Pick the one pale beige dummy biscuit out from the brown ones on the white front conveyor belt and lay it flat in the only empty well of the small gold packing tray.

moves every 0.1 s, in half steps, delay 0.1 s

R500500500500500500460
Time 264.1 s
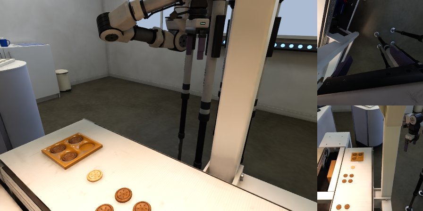C523 R533527434501600500482500598110e450503450

R497502495500500500460
R492504489500500500460e492494513
R481508477e483480530
R469512465500500500460e477470545
R457518449500500500463e475462555
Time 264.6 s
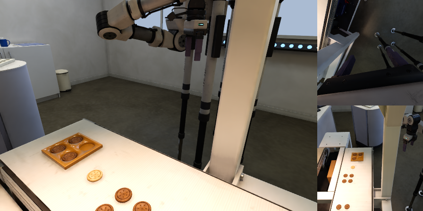C523 R529529430501600500482500598078e447499456

R447522435e479454559
R440524428e485468546
R439526426e488500522
R439526424e494498513
R439526422e498490510
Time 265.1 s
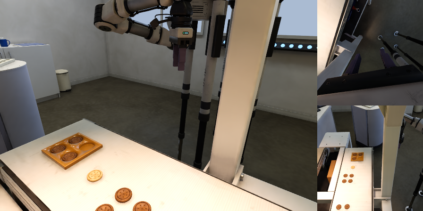C523 R513536410501600500482500598056e443493466

R439526424e500502500
R439526424
R439526424
R439526424
R439526424
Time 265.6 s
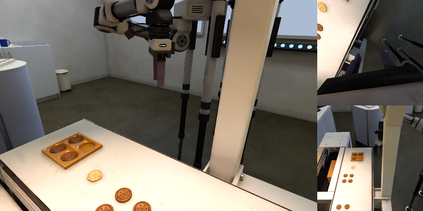C523 R495543390501600500482500598056e444497463

R439526422
R441526422
R441528422
R441528422
R441530424
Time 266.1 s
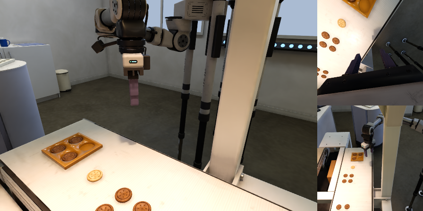C523 R478550369500600501482500598056e448502454

R443536424
R445544427
R452554434
R459564441
R469568455
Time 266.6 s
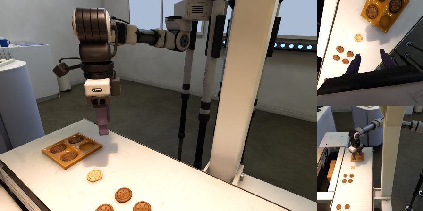C523 R463563351500600501482499598056e457509441

R482566471
R492552485
R499534494
R502518498
hold
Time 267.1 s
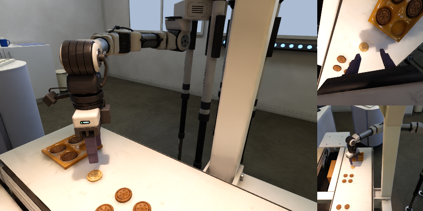C523 R460575347500600500482500598056e460515438

hold
R500502498
R501508494
R500518486
R499532478
R500544474
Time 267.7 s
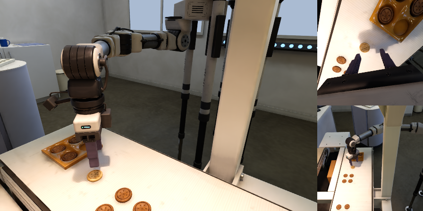C523 R460578345500600500482500598056e464517435

R501540480
R500526490
R500512498
R500504500
hold
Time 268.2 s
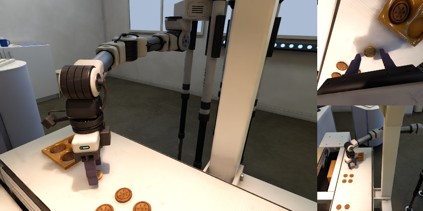C523 R460586342500600500482500598056e468521431

hold
hold
R498504500
R498508500
R498510500
R498510500
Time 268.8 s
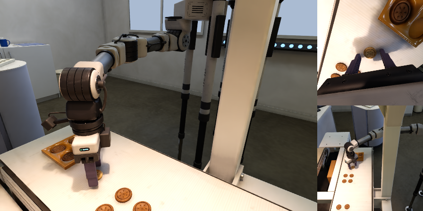C523 R460587342500600500482500598056e468521431

R500508500
R500508500
R500508500
R500500500
hold
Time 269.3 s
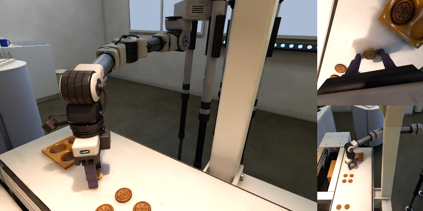C523 R460588342500600500482500598056e468522431

hold
hold
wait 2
R500496500
R500492500500500500478
hold
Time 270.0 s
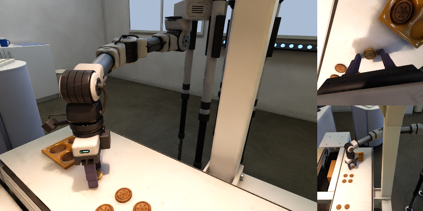C523 R460587342500600500482500598056e468521431

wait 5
R500500500500500500497
R500500500500500500497
R500500500500500500497
R500500500500500500497
R500498500500500500497
R500490500500500500497
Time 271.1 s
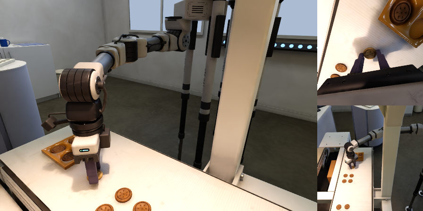C523 R460587342500600500482500598037e468521431

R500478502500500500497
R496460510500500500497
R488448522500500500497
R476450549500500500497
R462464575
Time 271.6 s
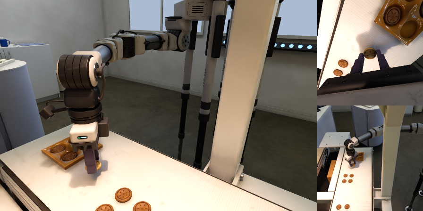C523 R458578345499600500482500598037e460516438

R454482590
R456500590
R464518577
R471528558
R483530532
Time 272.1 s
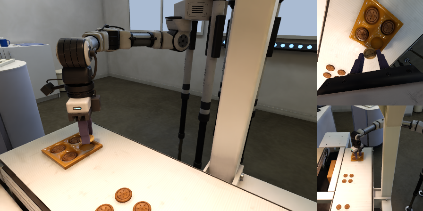C523 R447576367499600500482500598037e444515459

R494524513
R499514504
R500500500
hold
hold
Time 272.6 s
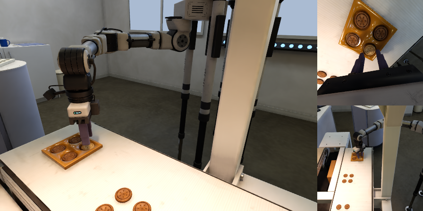C523 R446580370500600500482500598034e443516460

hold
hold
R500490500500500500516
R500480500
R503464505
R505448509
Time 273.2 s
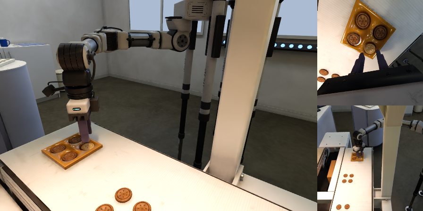C523 R446576370500600500482500598041e443514461

R508434515
R513428522
R512432524
R511444520
R508462513
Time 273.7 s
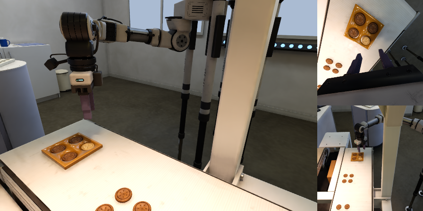C523 R449558375500600500482500598050e441505465

R505478509
hold
R500498500
hold
R500500500
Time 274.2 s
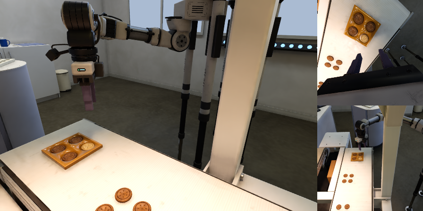C523 R450555376500600500482500598050e441503466

hold
hold
hold
hold
hold
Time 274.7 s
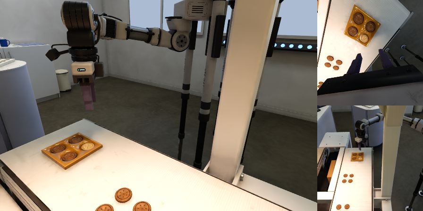C523 R450555377500600500482500598050e441503466

done
